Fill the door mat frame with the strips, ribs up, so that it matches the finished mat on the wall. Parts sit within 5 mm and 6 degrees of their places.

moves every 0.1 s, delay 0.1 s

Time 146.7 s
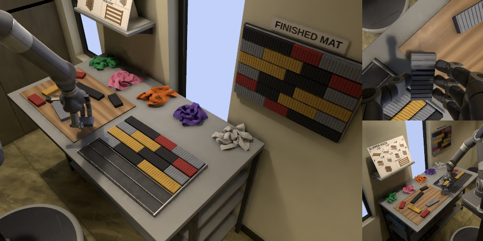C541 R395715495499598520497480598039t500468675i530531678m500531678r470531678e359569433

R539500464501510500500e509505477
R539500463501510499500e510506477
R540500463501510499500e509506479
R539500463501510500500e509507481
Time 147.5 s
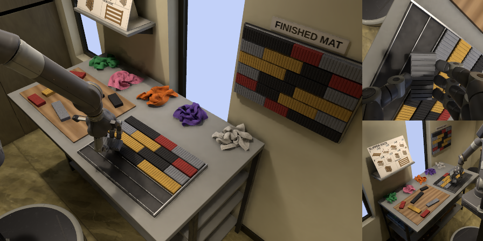C541 R431715462506597524526476594039t500468675i530531678m500531678r470531678e368574414

R537500463501510499500
R538499464501509499500
R539499464501510499500
R539500465501510499500
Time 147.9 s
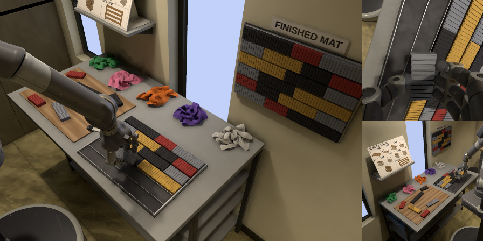C541 R448714446510596524539474588039t500468675i530531678m500531678r470531678e373579407

R539501464501510499500
R538504464501510498500
R537508464501510498500
R532512470501509499500
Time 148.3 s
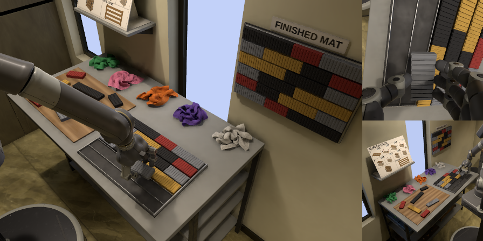C541 R465715429515596524552472581039t500468675i530531678m500531678r470531678e379586401

R526514477501509499500
R517513486500507498500
R509509491500505498500
R504504497500503499500
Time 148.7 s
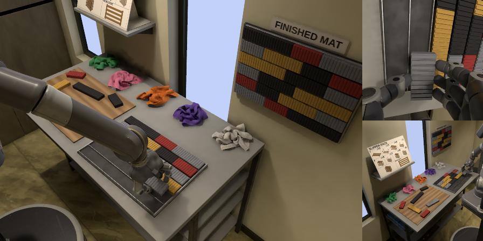C541 R477721419519595523562470573039t500468675i530531678m500531678r470531678e386595397

R501501499
hold
hold
hold
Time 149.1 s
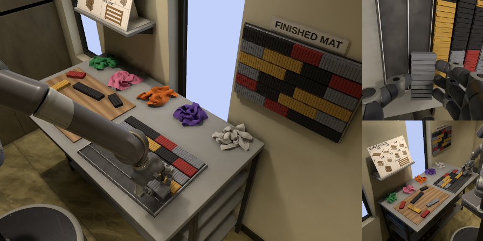C541 R478722418520595523563469571039t500468675i530531678m500531678r470531678e386596397

R501510501
R501519501500500499500
R501519500
R501514499
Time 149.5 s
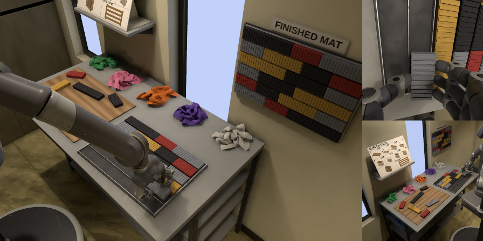C541 R478727418521595523563469571039t500468675i530531678m500531678r470531678e388598396

R501507497
R501503496
R501500496
R501500497500500500500
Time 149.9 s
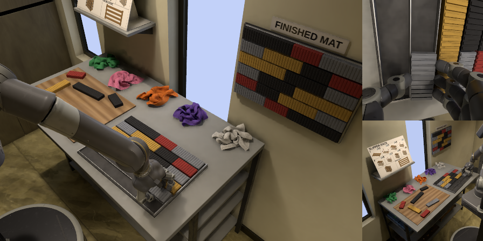C541 R479730417521595523563469571039t500468675i530531678m500531678r470531678e390600395

hold
hold
R501501497500500500500t500511497i500493498m500493498r500493498
R501502497t500500499i500499500m500499500r500499500
Rt500498500i500501500m500501500r500501500
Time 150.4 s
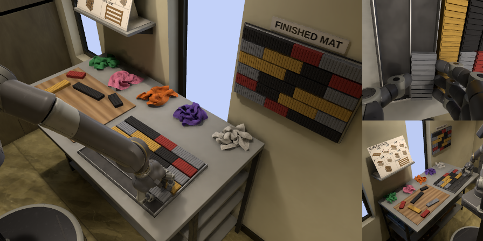C541 R479731417521595523563469571039t500468675i530531678m500531678r470531678e390601395

Rt500497500i500502500m500502500r500503500
Rt500496501i500503500m500504500r500503500
Rt500490501i500508500m500508500r500508500
Rt500488501i500508500m500508500
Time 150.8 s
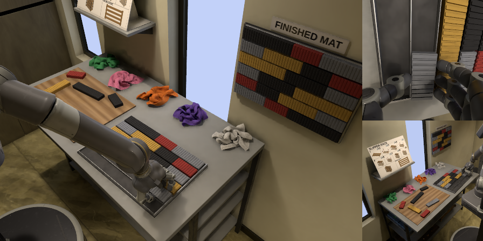C541 R479731417521595523563469571043t500468675i530534678m500534678r470534678e390601395

Rt500486501i500505500m500505500r500505500
R499502499t500486501
R498500499t500486502
R498494499t500486502
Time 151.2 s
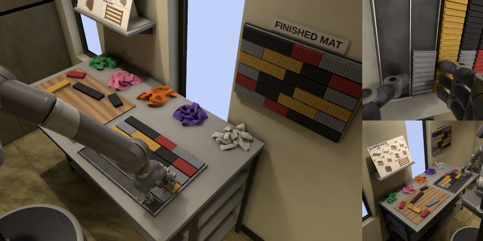C541 R479730417521595523563469571055t500462675i530541678m500541678r470540678e390601395

R497486501500499500500t500488502
R495474504500497500500t500497500
R488468512500494501500t500505500
R477472525499491501500t500507499
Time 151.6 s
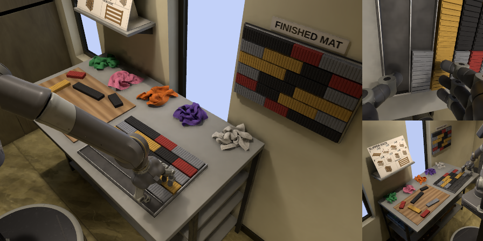C541 R478724417521595523561469572068t500450677i530541678m500541678r470540678e387597396

R469481535498489501500
R466490541499489501500t500504500
R465497541499489501500t500502500
R464500541499489502500
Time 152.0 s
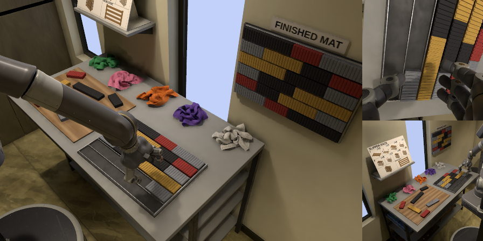C541 R466715431516596524550471582061t500456676i530541678m500541678r470540678e379586401

R464500541499489502500
R464500540499489501500
R465499540499489501500
R465499540498489501500
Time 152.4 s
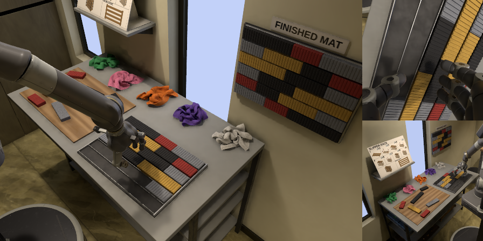C541 R449715450511596525535473590061t500457676i530541678m500541678r470540678e375580408

R464500541498489501500
R463500542499489501500
R465500542499489501500
R466500543499489501500
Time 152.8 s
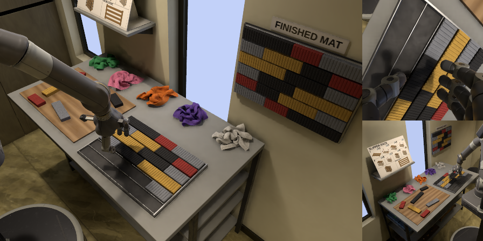C541 R433715468506597524520476595061t500457676i530541678m500541678r470540678e371576417

R467501544499489500500
R466500543498489500500
R464499542498489501500
R463500542499488501500
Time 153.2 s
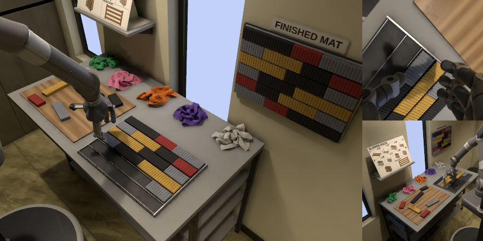C541 R418715487502598522504478598061t500457676i530541678m500541678r470540678e369574427

R464501542499489500500
R465500541499489500500
R464499541499489500500
R463499541499489500500
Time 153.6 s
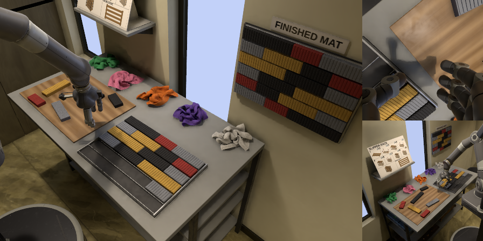C541 R402715506498598519486481597061t500457676i530541678m500541678r470540678e367573438

R463499541499489500500
R464499541499489500500
R464499541499489499500
R464500542499489499500
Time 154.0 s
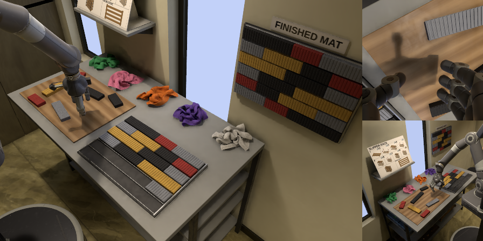C541 R385715525495599517470483594061t500457676i530541678m500541678r470540678e365575450

R463500542499489500500
R463499541499489500500
R465499541499489499500e498511528
R465500542499489499500
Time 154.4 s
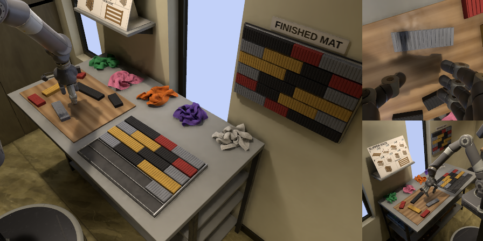C541 R369715543493599513454485588061t500457676i530541678m500541678r470540678e363578463

R465501543499490499500
R464500541500489499500
R463501540500489499500
R464503541500489499500
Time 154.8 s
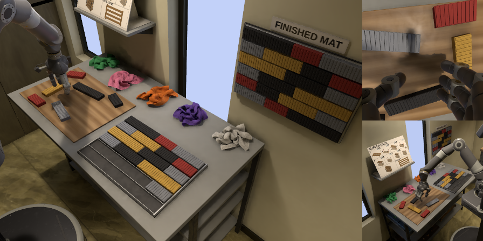C541 R353715562493599510440488579061t500457676i530541678m500541678r470540678e361585478

R466507540499489499500
R470510532499490499500
R477511523500491499500
R485510515501493499500
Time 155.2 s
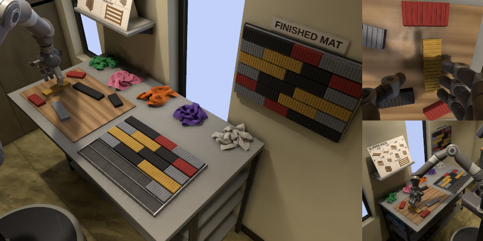C541 R338718579493600506427491568061t500457676i530541678m500541678r470540678e355595493

R492508509501495500500
R498503504
hold
hold
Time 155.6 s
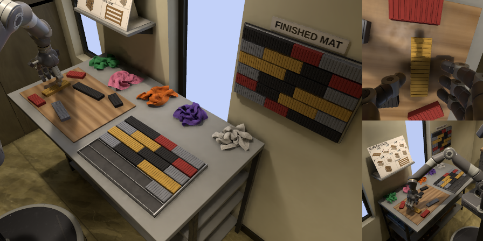C541 R334721584493600506422491562061t500457676i530541678m500541678r470540678e354599497

hold
R501510501
R501519501
R501521501
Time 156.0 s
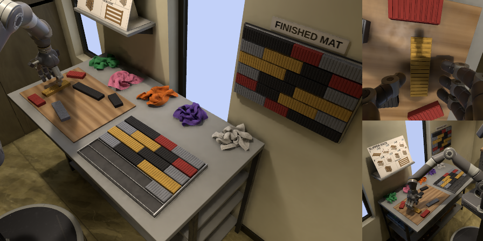C541 R334723584493600506422491562061t500457676i530541678m500541678r470540678e354600498

R501517500t500504500i500496500m500496500r500496500
R501511499t500512500i500488500m500488500r500488500
R500505499t500512500i500488500m500488500
R500502499t500503500i500499500m500499500r500499500
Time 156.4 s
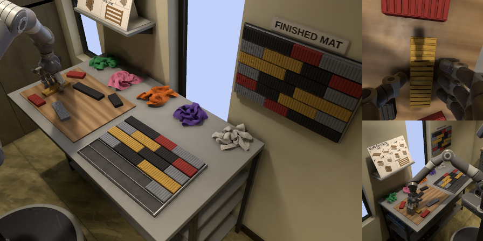C541 R335730584493600506422491562054t500460676i530537678m500537678r470537678e355604501

Rt500509497i500496499m500496499r500497499
Rt500518495i500492498m500492498r500492498
Rt500524492i500487497m500488497r500488497
R499498500
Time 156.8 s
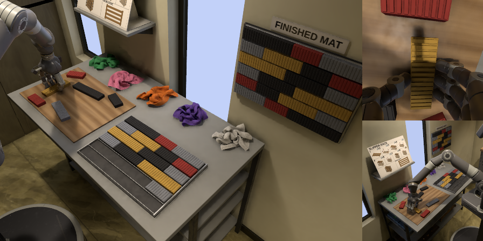C541 R335731584493600506422491562040t500468675i530531678m500531678r470531677e355604501

R499493500t500523493i500487497m500487497r500487497
R500486500
R503475497
R507468492
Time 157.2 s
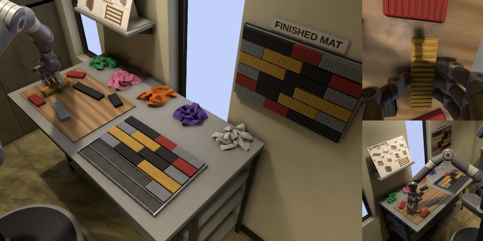C541 R335727584493600507422491562039t500468675i530531678m500531678r470531677e354602500

R517471480500503500500
R527479468500507501500
R533489461500510502500
R535496459501512501500
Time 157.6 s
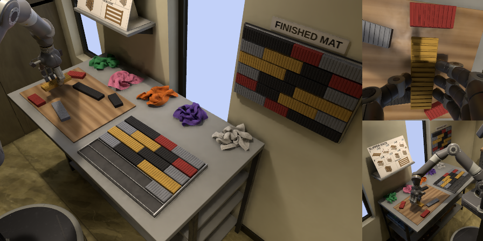C541 R343715573493599508427489567039t500468675i530531678m500531678r470531678e357592489

R535499459501513501500
R535499459500513502500
R535499460500513502500
R534499460501513501500
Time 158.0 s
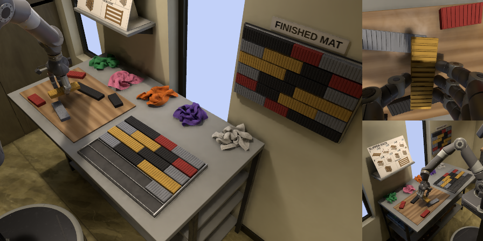C541 R359715555493599511442487580039t500468675i530531678m500531678r470531678e361583474

R534498459501513501500
R534498459501512501500
R534500459501512501500
R533501458501513501500
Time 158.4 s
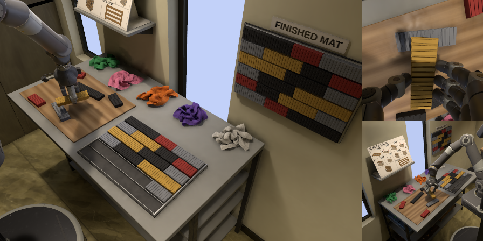C541 R374714537494599515459484590039t500468675i530531678m500531678r470531678e363577460

R534500458501513500500
R535500458501513500500
R535501459501513500500e505496471
R535501459501513500500e505498472
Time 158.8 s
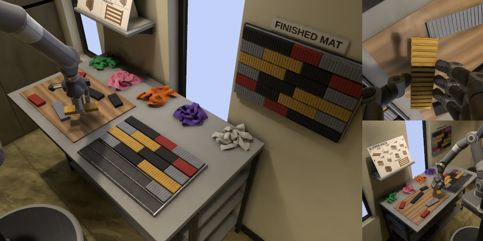C541 R389715518497598518478481596039t500468675i530531678m500531678r470531678e364573447

R535500459501513500500e503498475
R535500460501513500500e503498477
R535501460502513500500e503500478
R534501460502513500500
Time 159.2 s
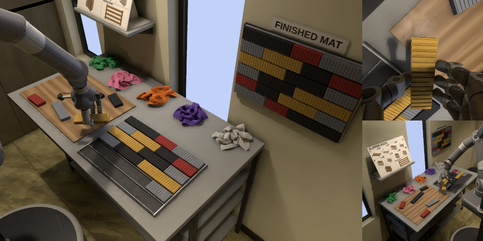C541 R405715500500598521498479598039t500468675i530531678m500531678r470531678e366572435

R533500460501513500500t500522493
R533499461501513500500
R533499461502513500500
R532498459502513499500
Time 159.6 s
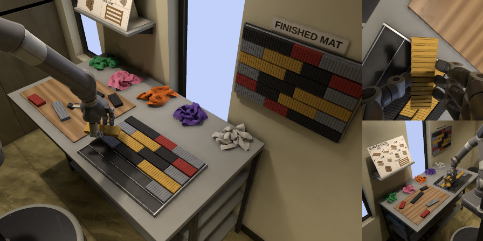C541 R420715482505597523518476595039t500468675i530531678m500531678r470531678e367573425

R532497459501513499500
R533497460501513499500
R534499460501513499500
R534500459501513499500
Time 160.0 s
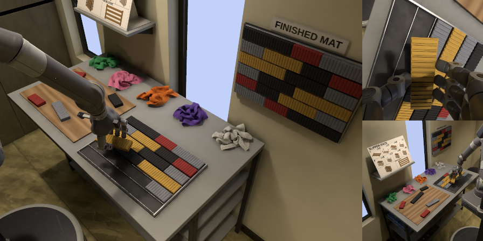C541 R435714464510596524537474589039t500468675i530530678m500531678r470531678e368574417

R534504460502513499500
R533509461502513499500
R528513466501513498500
R521514474501512498500
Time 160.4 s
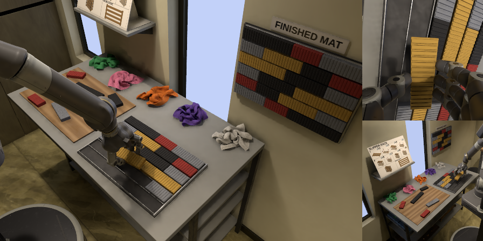C541 R450717446516596524553471579039t500468675i530530678m500531678r470531678e373579409

R513513483501509499500
R508510489500507499500
R503505494
hold
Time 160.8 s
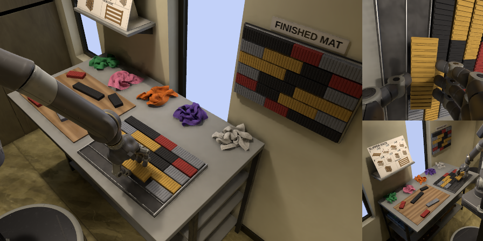C541 R456722439520595523563469571039t500468675i530530678m500531678r470531678e377583406

hold
R500500501
R500502501
R500509499501500499500
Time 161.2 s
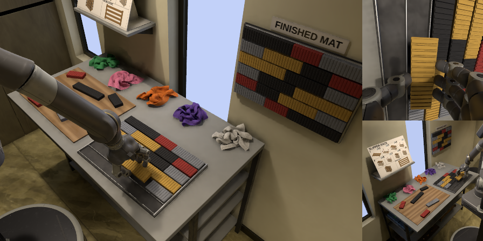C541 R455722439521595523563469572039t500468675i530530678m500531678r470531678e377583406

R500517498
R501518498
R502513498
R501507496
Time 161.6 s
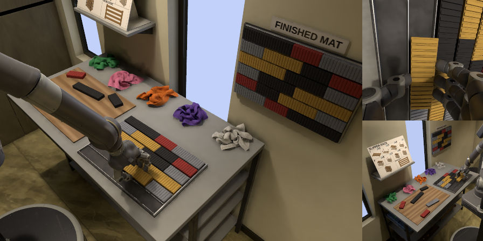C541 R456729438521595524563468571039t500468675i530530678m500531678r470531678e381586404

R501503494
hold
R501500497
hold
hold
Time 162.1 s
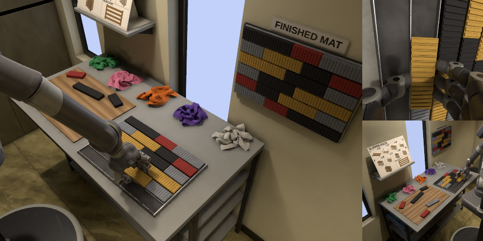C541 R456730437521595524562468571039t500468675i530531678m500531678r470531678e382588403

R500500500
hold
hold
hold
R500500500
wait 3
Rt500515495i500491498m500491498r500492498
R501501498t500504499i500497500m500497500r500497500
R501502497t500499500i500501500m500501500r500501500
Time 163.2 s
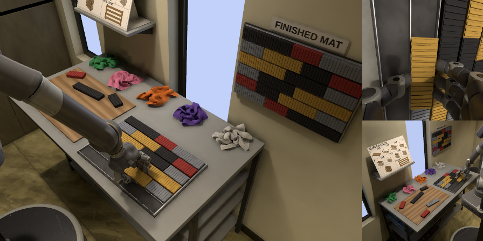C541 R456730438522595523562468571039t500468675i530531678m500531678r470531678e382588403

Rt500498500i500502500m500502500r500502500
R501502497t500496500i500503499m500503499r500503499
Rt500494501i500504500m500504500r500504500
Rt500488501i500508500m500508500r500508500
